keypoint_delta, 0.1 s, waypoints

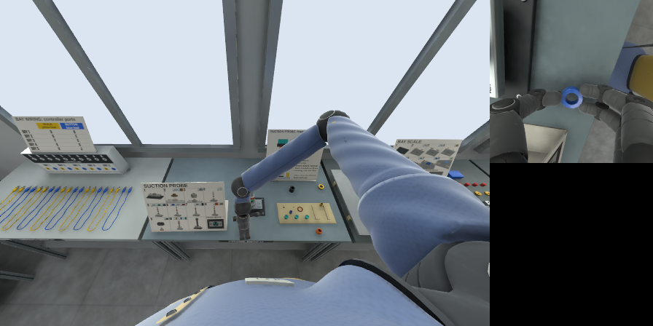R -13 932 339, -1 100 0, 15 0 -99, 27, tips 0 -27 158, 15 22 159, -15 23 159. Base. Head -9 48. Camera 947, 0 75 66, 100 0 0

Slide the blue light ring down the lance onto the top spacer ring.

R503414534502501485497501514t500505499i500496499m500495499 B500500500 E501500
